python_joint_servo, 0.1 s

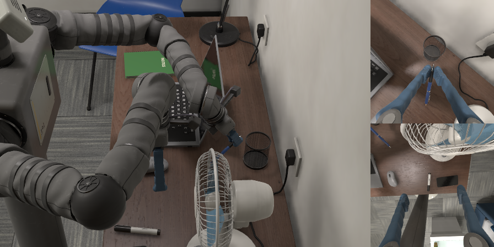R joints 114 38 -99 122 -103 103 -141, 400 -115 321, 0 0 -100, 19 -98 0, 124. L joints 75 28 -85 98 86 -117 143, 617 152 155, 42 26 -87, 58 -82 3, 7. Camera 493 -1071 1406, -2 72 -70, 100 4 1
right.servo_j([1.985, 0.657, -1.720, 2.127, -1.800, 1.803, -2.464])
right.gripper.move(0.124)
left.servo_j([1.307, 0.493, -1.486, 1.715, 1.508, -2.045, 2.503])
left.gripper.move(0.007)

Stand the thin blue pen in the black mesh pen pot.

left.servo_j([1.339, 0.504, -1.511, 1.702, 1.352, -2.069, 2.519])
left.gripper.move(0.000)
